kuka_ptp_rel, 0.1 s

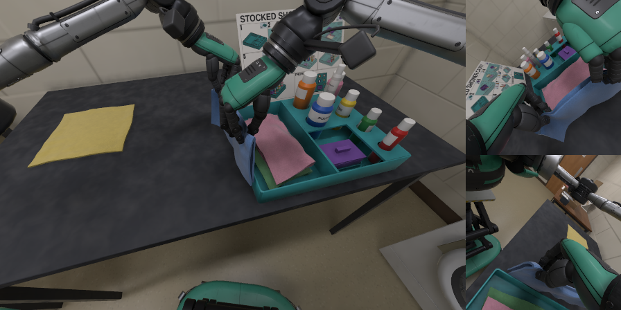R joints 107 35 -81 102 122 -73 -43, 424 17 159, 0 1 -100, -34 94 1, 4, tips 15 34 126, 20 52 126, 3 53 126, -13 48 122, -28 49 109. L joints 105 39 -79 84 107 -69 -26, 583 73 159, 0 -1 -100, -34 94 0, 3, tips 12 -36 125, 22 -53 126, 4 -55 126, -13 -47 122, -27 -49 109. Torso joints 172. Base. Head 6 37. Camera 179 9 390, 64 8 -76, 10 -100 -2

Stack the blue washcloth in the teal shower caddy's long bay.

R: PTP_REL {A1 -0.72, A2 1.45, A3 0.28, A4 0.01, A5 0.01, A6 -0.72, A7 -1.38}
R: GRIP(0.0)
L: PTP_REL {A1 -0.27, A2 -1.67, A3 -0.17, A4 -1.10, A5 -0.62, A6 0.53, A7 0.40}
L: GRIP(0.0)
